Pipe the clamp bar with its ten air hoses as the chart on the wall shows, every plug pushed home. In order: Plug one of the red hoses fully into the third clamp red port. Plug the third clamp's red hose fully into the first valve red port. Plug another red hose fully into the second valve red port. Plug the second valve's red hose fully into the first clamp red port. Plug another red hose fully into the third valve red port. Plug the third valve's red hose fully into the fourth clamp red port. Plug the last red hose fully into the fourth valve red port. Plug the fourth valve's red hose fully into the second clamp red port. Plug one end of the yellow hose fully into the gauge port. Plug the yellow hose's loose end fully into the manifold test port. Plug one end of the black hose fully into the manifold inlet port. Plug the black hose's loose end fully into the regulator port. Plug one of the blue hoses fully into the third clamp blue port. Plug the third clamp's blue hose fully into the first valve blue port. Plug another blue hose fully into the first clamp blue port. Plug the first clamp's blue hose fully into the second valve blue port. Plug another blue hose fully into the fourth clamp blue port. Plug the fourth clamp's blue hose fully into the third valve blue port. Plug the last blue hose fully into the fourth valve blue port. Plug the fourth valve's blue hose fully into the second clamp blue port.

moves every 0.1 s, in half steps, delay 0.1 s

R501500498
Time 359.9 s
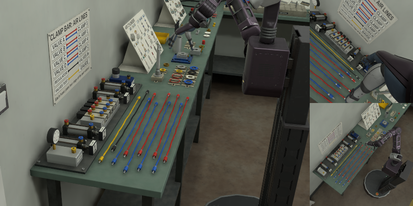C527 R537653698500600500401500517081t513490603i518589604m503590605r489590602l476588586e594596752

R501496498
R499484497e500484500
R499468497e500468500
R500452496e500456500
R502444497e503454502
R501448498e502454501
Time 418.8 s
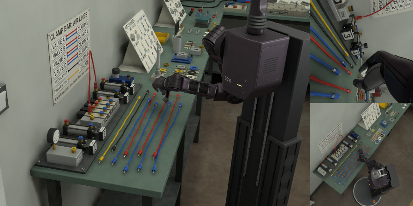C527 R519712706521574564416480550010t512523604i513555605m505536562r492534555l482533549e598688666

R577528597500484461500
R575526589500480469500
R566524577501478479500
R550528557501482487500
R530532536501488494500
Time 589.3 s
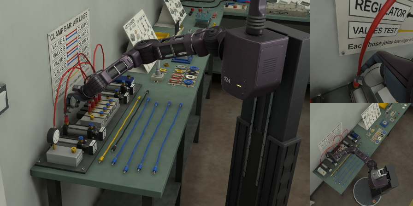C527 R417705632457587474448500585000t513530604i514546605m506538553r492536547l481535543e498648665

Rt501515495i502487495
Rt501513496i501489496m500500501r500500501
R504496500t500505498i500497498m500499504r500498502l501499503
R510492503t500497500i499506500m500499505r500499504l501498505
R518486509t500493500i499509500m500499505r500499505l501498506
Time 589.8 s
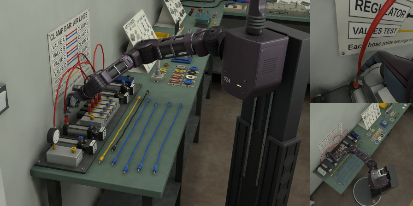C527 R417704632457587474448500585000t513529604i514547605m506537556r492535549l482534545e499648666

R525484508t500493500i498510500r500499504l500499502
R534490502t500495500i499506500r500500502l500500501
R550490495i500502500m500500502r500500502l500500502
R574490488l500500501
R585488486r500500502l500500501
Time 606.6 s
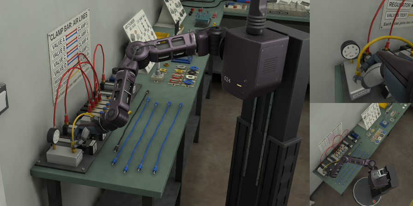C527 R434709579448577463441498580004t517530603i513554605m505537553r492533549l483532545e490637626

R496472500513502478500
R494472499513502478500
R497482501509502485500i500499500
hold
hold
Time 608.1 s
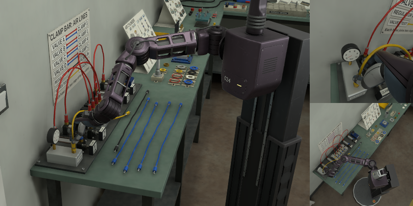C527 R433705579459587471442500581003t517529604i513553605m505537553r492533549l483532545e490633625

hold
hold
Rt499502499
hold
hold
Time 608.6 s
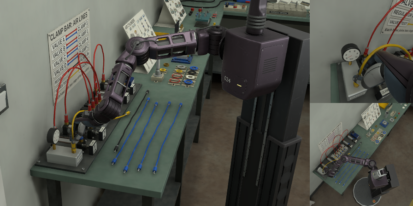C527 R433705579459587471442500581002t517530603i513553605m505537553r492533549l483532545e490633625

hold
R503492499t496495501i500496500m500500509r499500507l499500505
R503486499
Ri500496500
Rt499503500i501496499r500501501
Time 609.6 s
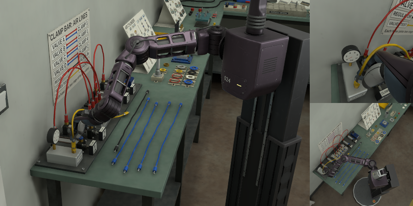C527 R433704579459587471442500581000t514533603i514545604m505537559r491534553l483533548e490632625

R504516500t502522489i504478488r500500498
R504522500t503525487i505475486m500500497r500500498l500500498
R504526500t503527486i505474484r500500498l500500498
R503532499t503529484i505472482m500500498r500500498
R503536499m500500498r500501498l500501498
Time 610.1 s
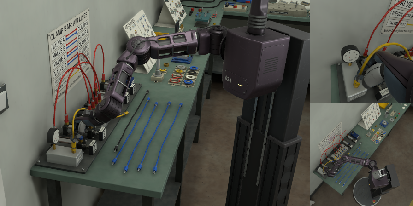C527 R433704580458586471442499582000t514533603i515545604m505537555r492533550l482533545e490633625

R504540498
R504542498i505473483m500501498
R509538496t498523487i504479488r500501499l500501499
R512538495t496522486i504480487
R512538495t496523486i504480487r500501499
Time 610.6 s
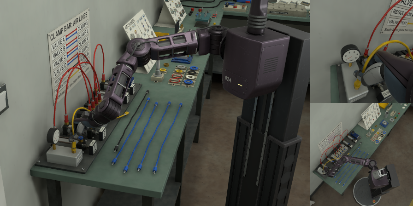C527 R432705580457585471443499582000t522539601i516538601m505538553r492535548l482534543e490635624

R512536495t495519490i504484490l500501499
R512524495t495519490i504483490r500501499e501500494
R512510495t495520489i504482489
R512500495
R511494497t495518490i504482489
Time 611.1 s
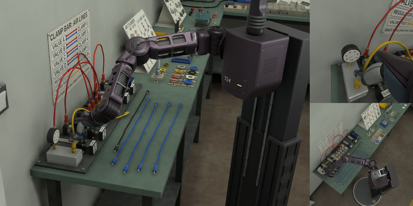C527 R432705579459586471442500582000t522541600i515539602m505538553r492536547l482535542e490633624

R510494499t495516491i504483490
Rt493512494i503485492
Rt492508497i502488494
Rt492505498i502490495
Rt491503499i501493497
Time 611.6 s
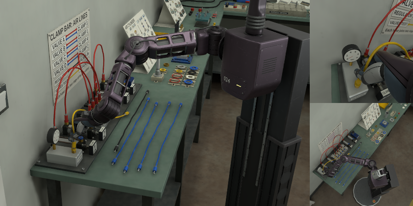C527 R432705579459587471442500581000t523542600i515538602m505538553r492536547l482535542e490632624

Rt491500500i500496498
Rt491497502i500499500
Rt491496502i500501500l500500501
R504498500500500500500t491496502i500501501m500500501r500500501
Rm500500502l501499502
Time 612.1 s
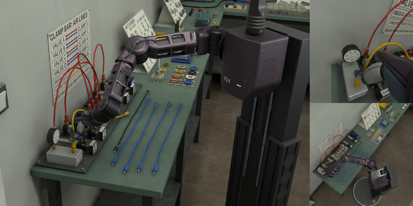C527 R432704579459587471442500581000t522540601i515540603m505538553r492536547l481535543e490632624

Rr500499502
Rt491498501i500499499
Rm500499501
R503498499
hold
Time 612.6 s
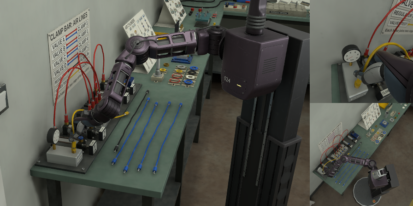C527 R432704579459587471442500581000t522540602i515541603m505537555r492535549l482534544e490632624

hold
hold
R503498499
hold
hold
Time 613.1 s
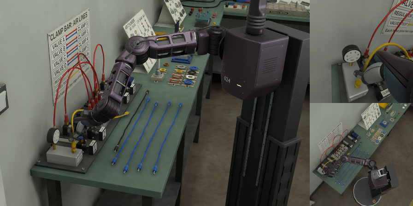C527 R432704579459587471442500581000t522540602i514541603m506537555r492535549l482534544e490632624

hold
Rt493497501i500499500
Rt492493502i499503501m500500502r500500502l500500501
Rt492488503i499509502m500501503r500500503
Rt491485503i498513502m500500505r500499503l500499504
Ri499513501m500500502r500500502
Ri499509500m500500502r500500502l500500503
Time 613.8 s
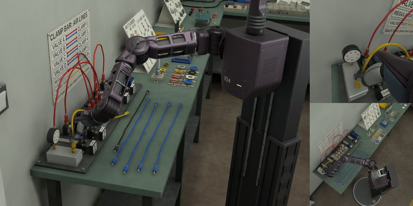C527 R432704579459587471442500581003t515529604i513550605m506537559r492534552l482534547e490632624

Rt499497500i500503500m500500502l500500501
Rr500500502l500500501
Ri500499500
Rm500500501
Ri500499500r500499501l500500501
R506500501
R508502502l500499501
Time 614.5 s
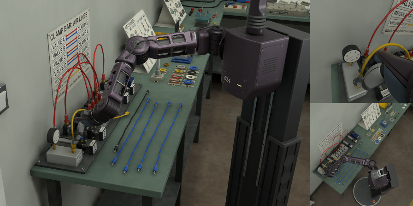C527 R432704579459587471442500581009t513524605i513555605m506537562r492534555l482533550e490632624

hold
R504502500
hold
R503500499
hold
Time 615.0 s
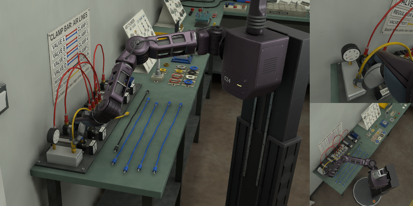C527 R433705579459587471442500581009t513524605i513555605m506537562r492534555l482532550e490632624

hold
R502492501t500505500i500495500
R503486502
Rt499505500i500494500
Rt500501499i500498499
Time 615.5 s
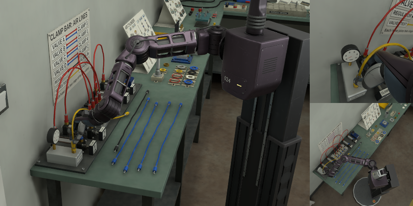C527 R433704580459587471442500581003t513528605i513551606m506537562r492534555l482532550e489631625

Rt501511496i502488496m500500499r500500499l501501499
R503500499t502522491i504478490m500500497r500500498l501500498
R503502499t504530485i506471484r500500497
R503506499t504532482i506470481m500500497l500500498
R503510499t504530483i506471482m500500497r500500498l500500498
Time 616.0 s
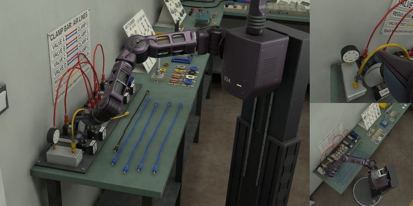C527 R433704580459586471442500581000t513531604i514546605m506537559r492534553l483533549e490632625

R504516498t504531483i506471481r500500498
R504520498t504529484i506471482m500500497r500500498l501500498
R503526499t503527486i505473485r500500498
R503530499t502524488i504476487m500500498r500500498l500500498
R503534499t502522490i504477489m500500498r499500498l500500498
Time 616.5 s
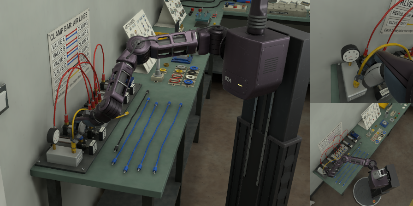C527 R433704580458586470442500581000t514532603i514547605m506537555r492533550l483533546e490633624

R503538499t501521491i503479490m500500498
R501538498t501520491r500501499l500501499
R502534501t501519492i503480490m500501499r500501499l500501499
R502532501502498497500
Rt500521491i503478489r500501499l500501499
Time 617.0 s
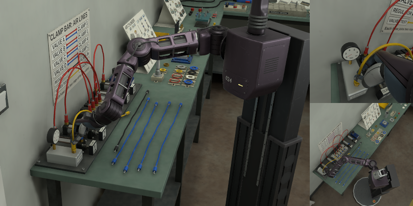C527 R433706579458585470442500581000t516532603i515547605m506538553r492534548l482534544e490634624

Rt501524489i504476488
Rt500526488i504475487r500501499
R502532501i504475486r499501499
Rl500501500
Rt500524488i504476487r500501500
hold
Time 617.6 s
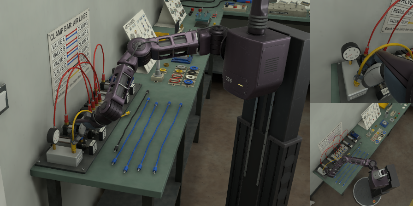C527 R433706579457585470441499581000t516532603i515546605m506538553r492536547l482535543e490634624

R502526501t500523490i503478489
R500512500t500522491i503479490
R500504500t500521491i503480490
R501498498t500520491
R503498499
R503498499
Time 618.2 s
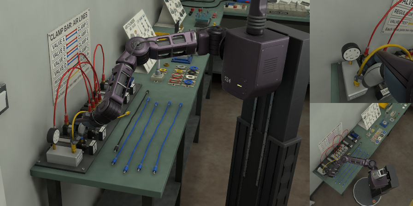C527 R433706579459586471441500581000t514532604i514546605m506538553r492536547l482535543e490633624

R503494502t501520492i503481491
R504488500
R503486502i503481491
hold
hold
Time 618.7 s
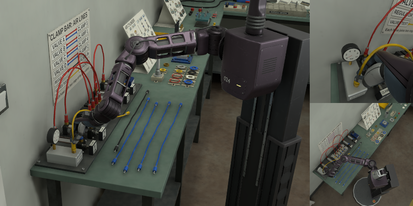C527 R433705579460587471441500581000t513531604i515546605m506538553r492536547l482536543e490632625

R504490500
hold
hold
hold
hold
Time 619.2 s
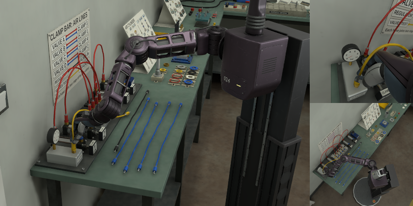C527 R433705579459587471441500581000t511531604i515545605m506538553r492536547l482536543e490632625

hold
hold
hold
hold
hold
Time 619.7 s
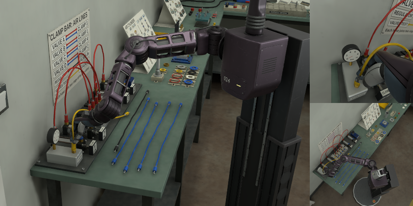C527 R433705579459587471441500581000t510532604i515544604m506538553r492536547l482536543e490632625

hold
hold
hold
hold
hold
hold
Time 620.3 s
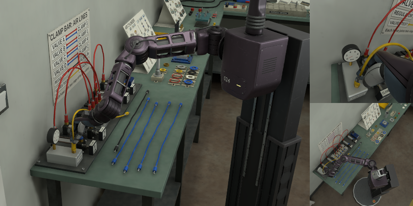C527 R433705579459587471441500581000t510532604i515544604m506538553r492536547l482536543e490632625

R508492502t504513495i501491496m500499502r500499501l501499502
R515486509t503500499i499503500m500498506r500498505
R522480513t502493500i498511501m499500506l501498506
R526482511t502491501i498511501m500500505
R532488501500498500500t500491501i498509500m500500502r500500502
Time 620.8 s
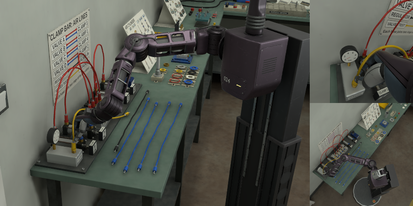C527 R436702581459586471441500581006t513527604i513552605m505537559r492534552l483533548e489629628

R549484485497488498500t500496500i499503500m500500502r500500502
R566474472493476496500t500499500m500500502l500500501
R574466458490464497500r500500502
R573464448489456498500
R578464435493456500500m500500501e501472503
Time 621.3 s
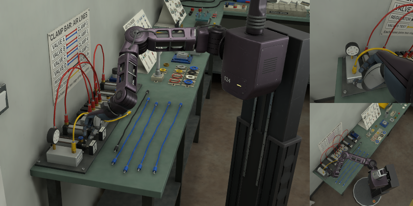C527 R451695573469585457425505565011t513523605i512556605m506537562r492534555l482533550e489624633

R580464431501464503500r500500501e502474478
R565456434507468504500e503468467
R539448442511470504500
R518452457508476502500
R509462473504482500500
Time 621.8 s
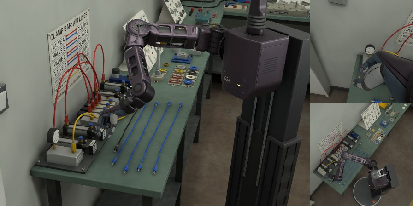C527 R464684558479586454410500543011t513523605i512556605m506537562r492534555l482533550e489616627

R504476486
hold
hold
hold
hold
R499494502497506493500
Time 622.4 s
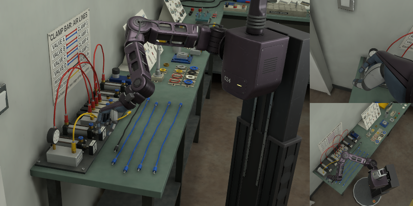C527 R464682556481587454408500539011t513523605i512556605m506537562r492534555l482533550e490614627

R493492503490512485500
R486496503483520474500
R481504505476528462500
R480510507470532457500
R482514508468532456500
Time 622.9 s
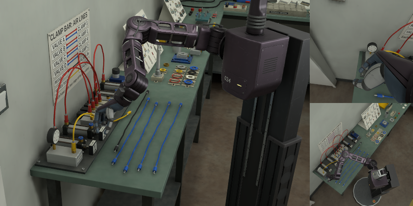C527 R461682557491583445418525551011t513523605i512556605m506537562r492534555l482533550e489617632

R484514507466530456500
R487514506464530455500
R487514506463532457500
R487512506463530457500
R488510505462530459500
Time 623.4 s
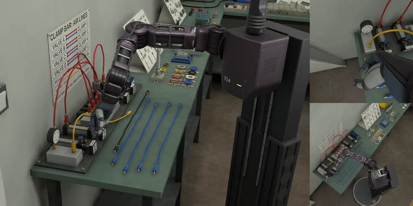C527 R457685558501563422452568555011t513523605i512556605m506537562r492534555l482533550e489624641

R487508506459530459500e505530538
R489506507457530463500e507532539
R489506507457530463500e507536535
R489504507456530465500
R488504509455530466500
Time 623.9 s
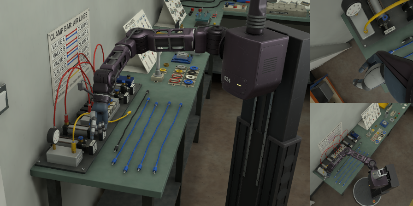C527 R453686559495532405493594532011t513523605i512556605m506537562r492534555l482533550e490633649

R489504510454532468500
R492504509456532469500
R494504510456532469500
R499504509455532471500
R504504509455532471500
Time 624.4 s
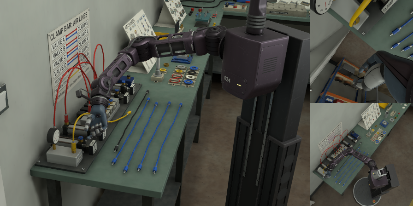C527 R449686561471498404524596490011t513523605i512556605m506537562r492534555l482533550e495645657

R511504509455534471500
R516506507456534472500
R524506507456534472500
R529504506457534470500
R534502506457534470500
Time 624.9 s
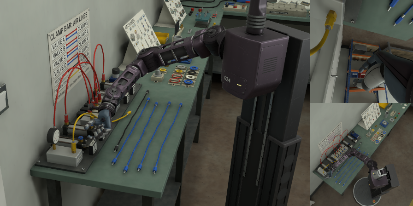C527 R450687564441475423538576447011t513523605i512556605m506537562r492534555l482533550e504661664

R538498506460536469500
R539496512461536468500
R538492518461538468500
R534490525463538469500
R529488533463542469500
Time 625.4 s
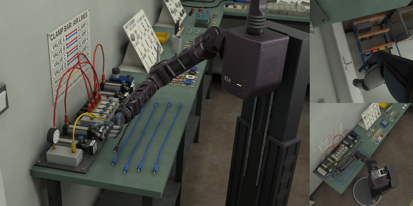C527 R458686569414476456532541415011t513523605i512556605m506537562r492534555l482533550e521679666

R523486544465542470500
R516486556467544469500
R509488563469546470500
R504490572471548471500
R499494581472548472500
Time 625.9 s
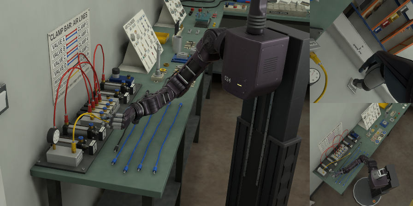C527 R461684584400495496503509400011t513523605i512556605m506537562r492534555l482533550e538689666

R496500589474548473500
R493504594475548476500
R495508599478550478500
R496512600480550479500
R499516604481550477500
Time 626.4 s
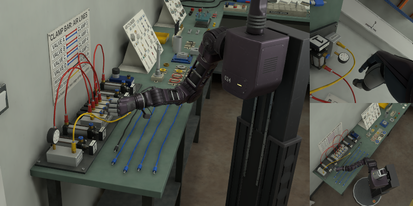C527 R460687610409521535462492408011t513523605i512556605m506537562r492534555l482533550e550693666

R500520605482548480500
R505524605483548481500
R509526606483548481500e523506500
R514528606485548482500
R518530606487548483500
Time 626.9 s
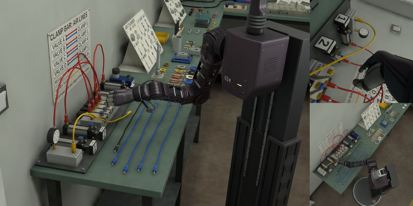C527 R462694639436544563427490433011t513523605i512556605m506537562r492534555l482533550e557695667

R524534605485548482500
R529536603484548484500
R535536602486550485500e525510478
R538538597486548485500e523520453
R539538584488544486500e519518456
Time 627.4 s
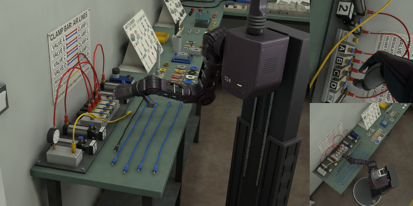C527 R471703667473560575405496469011t513523605i512556605m506537562r492534555l482533550e564697663

R536536568490536489500e513510475
R525526545494524494500
R512518523496514495500
R504508505
hold
